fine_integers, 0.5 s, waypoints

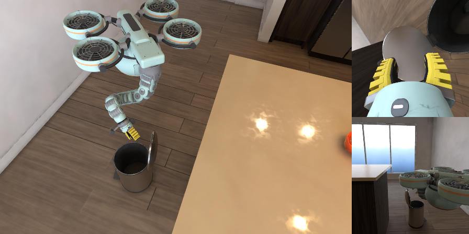R 517 -222 579, 64 27 -72, -67 -28 -69, 54. Camera 1218 -337 1677, -53 29 -79, 43 90 4
51737,-22221,57948,-20443,13520,-5412,5436

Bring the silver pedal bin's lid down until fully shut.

52988,-18508,62523,-23260,8495,-7464,4945
